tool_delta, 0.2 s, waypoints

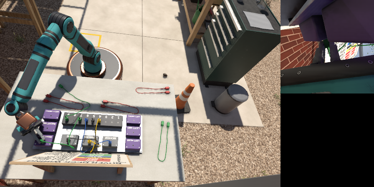R -402 978 261, 68 25 -69, 71 0 71, 13. Camera 1889, 12 85 52, 99 -14 0

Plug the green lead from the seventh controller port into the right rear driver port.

R505500501500502501488
